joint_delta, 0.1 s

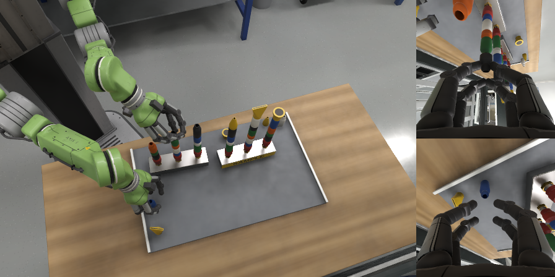R joints -17 16 46 39 153 105 35, 631 -2 102, 21 18 -96, -63 77 0, 29, tips 18 -22 146, 18 22 147, -18 22 146, -18 -22 146. L joints -19 -19 70 74 12 -117 -13, 573 156 243, 56 30 -77, -49 87 -2, 10, tips 18 13 145, 18 -13 146, -18 -4 145, -18 6 145. Torso joints 760. Base. Camera 912 -56 992, -32 31 -89, 69 73 1

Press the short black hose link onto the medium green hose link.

R500501500500500500500501t500500500i500500500m500499500r500500500 L502497490501492517495490t500484493i500527486m500524485r500476486 B500500500
